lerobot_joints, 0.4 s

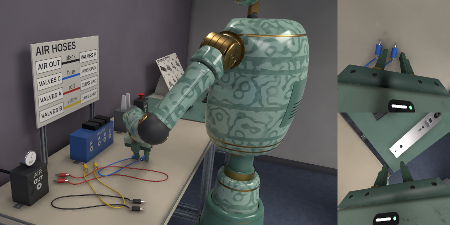R joints -20 66 4 128 71 -94 71, 337 -428 149, 30 -16 -94, -17 -98 11, 34. L joints 17 49 -48 106 77 -72 -18, 345 210 15, 8 -36 -93, -97 -23 0, 34. Torso joints 433. Base. Camera -380 1147 625, 52 -79 -32, -82 -56 6
{"right_j1.pos": -19.7, "right_j2.pos": 66.2, "right_j3.pos": 4.4, "right_j4.pos": 127.7, "right_j5.pos": 71.1, "right_j6.pos": -93.9, "right_j7.pos": 71.4, "right_grip.pos": 31, "left_j1.pos": 17.3, "left_j2.pos": 49.1, "left_j3.pos": -48.0, "left_j4.pos": 106.1, "left_j5.pos": 76.6, "left_j6.pos": -71.9, "left_j7.pos": -17.9, "left_grip.pos": 31, "t1.pos": 432.9, "forward.pos": 0.0, "left.pos": 0.0, "turn_left.pos": 0.0}

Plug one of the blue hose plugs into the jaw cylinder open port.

{"right_j1.pos": -19.7, "right_j2.pos": 66.3, "right_j3.pos": 4.3, "right_j4.pos": 127.7, "right_j5.pos": 71.1, "right_j6.pos": -93.9, "right_j7.pos": 71.5, "right_grip.pos": 31, "left_j1.pos": 17.5, "left_j2.pos": 49.3, "left_j3.pos": -48.0, "left_j4.pos": 106.4, "left_j5.pos": 77.0, "left_j6.pos": -72.2, "left_j7.pos": -17.6, "left_grip.pos": 0, "t1.pos": 432.5, "forward.pos": 0.0, "left.pos": 0.0, "turn_left.pos": 0.0}
